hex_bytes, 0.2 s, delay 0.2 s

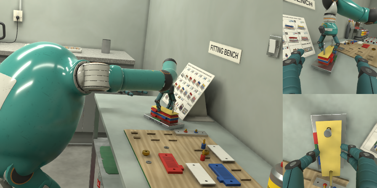R 176 507 1794, 0 100 0, 79 0 61, 51, tips 0 -34 146, 12 34 147, -12 34 147. L 33 454 1877, 84 9 -54, -54 0 -84, 126, tips 0 75 145, 12 -74 147, -12 -74 147. Base. Camera 583, 3 24 97, 99 -11 0

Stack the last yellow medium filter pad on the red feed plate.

7FE800815800800800B5B800800800800800800800800800800800800800800800000800800800800800800800800800800800800
